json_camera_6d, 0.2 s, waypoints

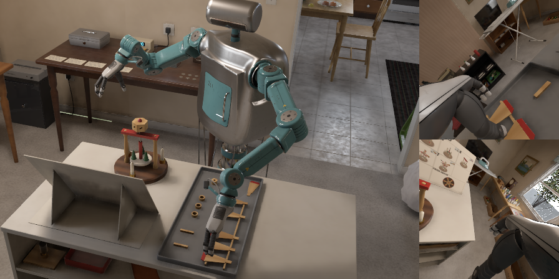R -431 -212 2060, -6 85 53, -83 25 -50, 96, tips 15 -12 123, 21 106 124, 4 106 125. L 10 338 1516, -7 85 52, 32 -47 82, 68, tips 15 -5 124, 21 -88 125, 4 -88 126. Base. Camera 1157, 6 -85 -53
{"right": {"position": [-0.431, -0.212, 2.060], "rotation": [0.557, 0.464, -0.689, -0.829, 0.255, -0.498], "gripper": 0.096, "thumb": [0.015, -0.012, 0.123], "index": [0.021, 0.106, 0.124], "middle": [0.004, 0.106, 0.125]}, "left": {"position": [0.010, 0.338, 1.516], "rotation": [-0.944, -0.222, 0.243, 0.322, -0.471, 0.822], "gripper": 0.068, "thumb": [0.015, -0.005, 0.124], "index": [0.021, -0.088, 0.125], "middle": [0.004, -0.088, 0.126]}, "base": [0.000, 0.000, 0.000]}

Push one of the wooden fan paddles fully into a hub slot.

{"right": {"position": [-0.432, -0.213, 2.060], "rotation": [0.556, 0.464, -0.689, -0.829, 0.255, -0.498], "gripper": 0.096, "thumb": [0.015, -0.012, 0.123], "index": [0.021, 0.106, 0.124], "middle": [0.004, 0.106, 0.125]}, "left": {"position": [0.016, 0.345, 1.510], "rotation": [-0.947, -0.218, 0.235, 0.314, -0.472, 0.824], "gripper": 0.069, "thumb": [0.015, -0.005, 0.124], "index": [0.021, -0.087, 0.125], "middle": [0.004, -0.088, 0.126]}, "base": [0.000, 0.000, 0.000]}
